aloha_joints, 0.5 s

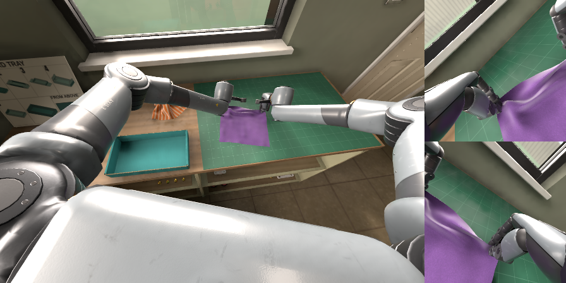R joints 76 47 -109 79 40 -31 86, 702 -167 836, 2 0 -100, 100 7 2, 0, tips 16 37 124, 24 51 125, 6 50 124, -13 47 121. L joints 76 30 -104 74 41 -48 96, 692 37 836, 3 0 -100, -100 -7 -3, 0, tips 17 -40 124, 23 -46 124, 6 -52 125, -13 -47 121. Torso joints 689. Base. Head 10 60. Camera 116 12 1427, 49 9 -87, 17 -98 0
[1.334, 0.526, -1.821, 1.294, 0.717, -0.832, 1.684, 0.00, 0.017, -0.040, 0.124, 0.023, -0.046, 0.124, 0.006, -0.052, 0.125, -0.013, -0.047, 0.121, 1.322, 0.820, -1.905, 1.383, 0.696, -0.538, 1.506, 0.00, 0.016, 0.037, 0.124, 0.024, 0.051, 0.125, 0.006, 0.050, 0.124, -0.013, 0.047, 0.121, 0.689, 0.000, 0.000, 0.000, 0.175, 1.048]

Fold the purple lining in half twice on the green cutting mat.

[1.343, 0.556, -1.814, 1.354, 0.675, -0.869, 1.723, 0.00, 0.018, -0.056, 0.118, 0.022, -0.039, 0.121, 0.006, -0.046, 0.122, -0.013, -0.047, 0.121, 1.317, 0.859, -1.882, 1.434, 0.628, -0.555, 1.541, 0.00, 0.018, 0.052, 0.119, 0.023, 0.041, 0.121, 0.006, 0.047, 0.122, -0.013, 0.047, 0.121, 0.689, 0.000, 0.000, 0.000, 0.172, 1.046]
